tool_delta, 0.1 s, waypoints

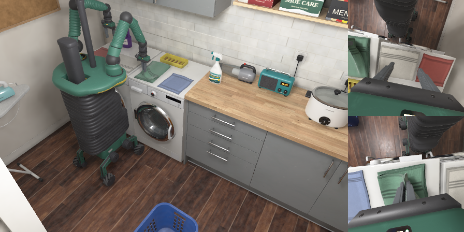R -251 1277 2086, 0 100 0, -90 0 43, 6. L -554 1066 2289, 1 100 0, -83 0 55, 76. Base. Camera 2205, 1 66 75, 100 -1 0

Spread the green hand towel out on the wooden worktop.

R488452500500500478499 L499500500499499500500 B500500500
